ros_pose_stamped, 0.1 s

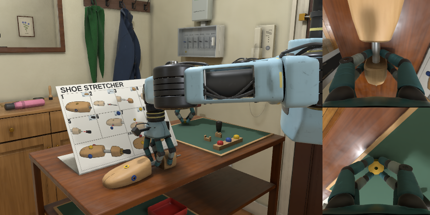R 537 -524 35, 0 0 -100, -93 -38 0, 9, tips 19 -13 130, 19 12 130, -19 13 130, -19 -13 130. L 469 -5 29, -8 3 -100, 86 -51 -9, 12, tips 19 14 130, 19 -15 131, -19 -32 131, -19 31 131. Base. Camera 146 790 387, 36 -91 -21, -93 -37 0
right_pose: {position: {x: 0.5370, y: -0.5238, z: 0.0353}, orientation: {x: 0.829, y: -0.559, z: 0.003, w: 0.000}}
right_gripper: {position: 0.0088}
right_thumb: {thumb_x: 0.0193, thumb_y: -0.0126, thumb_z: 0.1296}
right_index: {index_x: 0.0186, index_y: 0.0125, index_z: 0.1298}
right_middle: {middle_x: -0.0186, middle_y: 0.0135, middle_z: 0.1304}
right_ring: {ring_x: -0.0186, ring_y: -0.0128, ring_z: 0.1301}
left_pose: {position: {x: 0.4690, y: -0.0048, z: 0.0291}, orientation: {x: -0.868, y: -0.494, z: 0.027, w: 0.034}}
left_gripper: {position: 0.0119}
left_thumb: {thumb_x: 0.0187, thumb_y: 0.0136, thumb_z: 0.1305}
left_index: {index_x: 0.0186, index_y: -0.0145, index_z: 0.1308}
left_middle: {middle_x: -0.0186, middle_y: -0.0320, middle_z: 0.1309}
left_ring: {ring_x: -0.0186, ring_y: 0.0312, ring_z: 0.1309}
base: {forward: 0.0000, left: 0.0000, turn_left: 0.000}

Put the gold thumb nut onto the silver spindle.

right_pose: {position: {x: 0.5254, y: -0.4890, z: 0.0845}, orientation: {x: 0.897, y: -0.442, z: 0.000, w: -0.031}}
right_gripper: {position: 0.0001}
right_thumb: {thumb_x: 0.0182, thumb_y: 0.0055, thumb_z: 0.1212}
right_index: {index_x: 0.0186, index_y: -0.0148, index_z: 0.1143}
right_middle: {middle_x: -0.0186, middle_y: -0.0155, middle_z: 0.1134}
right_ring: {ring_x: -0.0186, ring_y: 0.0141, ring_z: 0.1144}
left_pose: {position: {x: 0.4697, y: -0.0034, z: 0.0387}, orientation: {x: -0.868, y: -0.493, z: 0.046, w: 0.023}}
left_gripper: {position: 0.0001}
left_thumb: {thumb_x: 0.0187, thumb_y: -0.0062, thumb_z: 0.1206}
left_index: {index_x: 0.0186, index_y: 0.0151, index_z: 0.1138}
left_middle: {middle_x: -0.0186, middle_y: -0.0005, middle_z: 0.1199}
left_ring: {ring_x: -0.0186, ring_y: -0.0007, ring_z: 0.1199}
base: {forward: 0.0001, left: 0.0002, turn_left: 0.000}
